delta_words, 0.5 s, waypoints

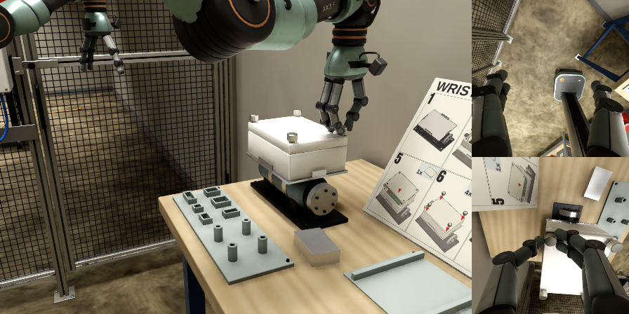R 201 204 734, 0 100 0, -84 0 -55, 16, tips 0 -18 145, 12 14 147, -12 16 146. L -381 141 1144, 0 100 0, 82 0 -57, 126, tips 0 75 145, 12 -74 147, -12 -74 147. Base. Camera 384, 0 34 94, 100 1 0

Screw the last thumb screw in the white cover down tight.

R left 1 up 1 cw 9 close 4t500499500i500497500m500491500 L left 1 tipaway 0 B500500500
